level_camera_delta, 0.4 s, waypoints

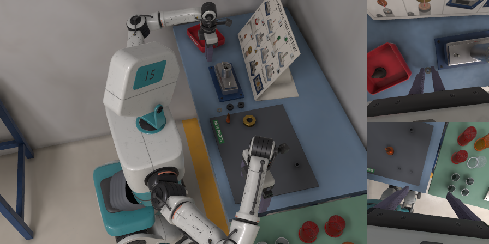R 173 1252 631, 0 100 0, 32 0 -95, 128. L 54 1397 1390, 0 100 0, 20 0 -98, 22. Base. Camera 1425, -4 81 59, 100 4 0

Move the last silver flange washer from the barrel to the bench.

R500500500500500500500 L497524504500500500511 B500500500
